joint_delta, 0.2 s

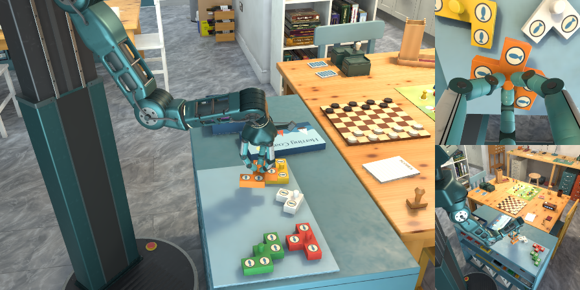R joints -23 21 85 40 -99 105, 440 229 99, 0 0 -100, 30 -95 0, 9, tips 0 -12 152, 12 7 152, -11 6 151. Torso joints 716. Base. Camera 972 -588 773, -55 65 -52, 78 62 -5

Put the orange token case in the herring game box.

R417516476487553541510t500525485i469483475m529484476 B500500500
